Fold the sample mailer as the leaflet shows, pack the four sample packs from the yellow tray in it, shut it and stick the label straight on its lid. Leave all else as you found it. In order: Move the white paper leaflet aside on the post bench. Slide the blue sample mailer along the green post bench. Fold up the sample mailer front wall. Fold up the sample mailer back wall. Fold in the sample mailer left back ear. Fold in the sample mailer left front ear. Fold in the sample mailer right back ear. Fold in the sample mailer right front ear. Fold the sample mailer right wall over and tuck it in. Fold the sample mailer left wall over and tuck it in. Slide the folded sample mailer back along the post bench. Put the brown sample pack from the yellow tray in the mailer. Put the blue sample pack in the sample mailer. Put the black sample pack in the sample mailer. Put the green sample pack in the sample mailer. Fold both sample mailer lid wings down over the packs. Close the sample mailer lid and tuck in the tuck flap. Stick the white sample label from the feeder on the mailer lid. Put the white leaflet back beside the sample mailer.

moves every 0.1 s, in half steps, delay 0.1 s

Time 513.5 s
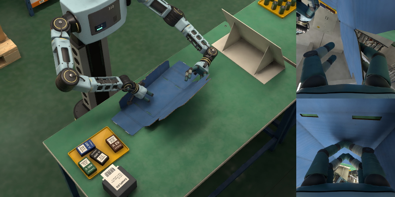C553 R493920573554581521434525571000t519494630i519502628m481505631r481495631e400843537 L553897580449503414579541455050t519532631i519467631m481468631r481533631e528865676

L480486520488516471500
L480486520491516471500
L481488521491516471500
L480488520492516470500
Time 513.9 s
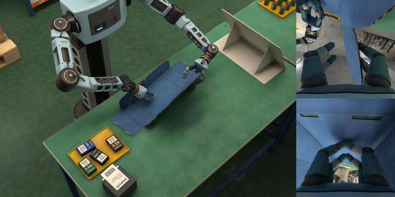C553 R493920573554581521434525571000t519494630i519502628m481505631r481495631e400843537 L550895584443507418580524446050t519533631i519467631m481468631r481532631e529864680

L478490521494514468500r500497500
L474492522496512467500
L473494523496512467500
L474494522496512467500
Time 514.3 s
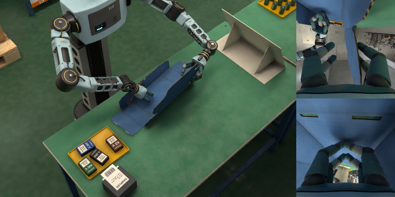C553 R493920573554581521434525571000t519494630i519502628m481505631r481495631e400843537 L546893588439516423579507439050t519533631i519467631m481468631r481532631e530862686

L474494522496512467500
L476494521497510469500r500497500
L480494514496508477500
hold
